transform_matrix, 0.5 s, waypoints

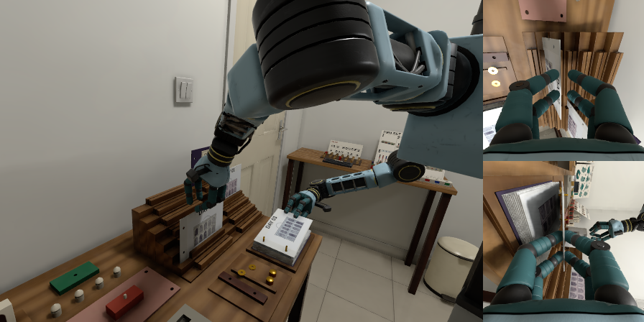R 374 116 68, -25 95 -16, -7 14 99, 0, tips 19 -5 130, 19 5 130, -19 6 130, -19 -5 130. L 395 452 178, 35 16 -92, 83 39 39, 12, tips 18 14 131, 19 -14 131, -19 -14 131, -19 14 131. Base. Camera -101 684 454, 78 -56 -28, -56 -83 8
right matrix: -0.965 -0.073 -0.253 0.374 -0.262 0.145 0.954 0.116 -0.033 0.987 -0.159 0.068; gripper: 0.000; thumb: 0.019 -0.005 0.130; index: 0.019 0.005 0.130; middle: -0.019 0.006 0.130; ring: -0.019 -0.005 0.130
left matrix: -0.422 0.835 0.354 0.395 0.907 0.388 0.165 0.452 0.000 0.390 -0.921 0.178; gripper: 0.012; thumb: 0.018 0.014 0.131; index: 0.019 -0.014 0.131; middle: -0.019 -0.014 0.131; ring: -0.019 0.014 0.131
base: 0.000 0.000 0.000

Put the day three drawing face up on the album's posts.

right matrix: -0.966 -0.096 -0.239 0.374 -0.257 0.300 0.919 0.118 -0.016 0.949 -0.314 0.063; thumb: 0.019 -0.009 0.130; index: 0.019 0.009 0.131; middle: -0.019 0.009 0.131; ring: -0.019 -0.009 0.130
left matrix: -0.423 0.834 0.353 0.396 0.906 0.389 0.165 0.453 0.000 0.390 -0.921 0.159; thumb: 0.018 0.014 0.130
